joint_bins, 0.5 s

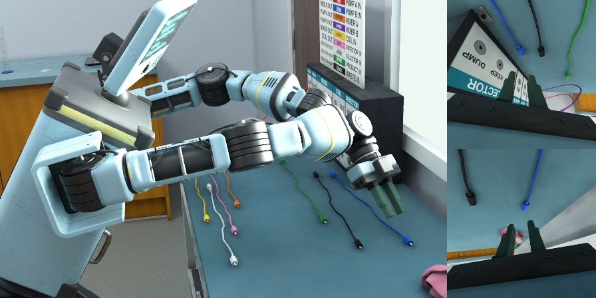R joints 133 9 -115 47 -106 89 -79, 731 -255 934, 27 -59 -76, 90 43 -1, 24. L joints 136 2 -113 54 -103 94 -73, 696 143 955, 33 55 -76, -85 52 1, 24. Torso joints 341. Base. Camera 219 -1512 1540, 10 94 -32, 99 -13 -6

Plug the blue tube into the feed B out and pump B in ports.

125 122 128 113 129 127 122 55 123 126 126 123 126 124 128 55 128 128 128 128
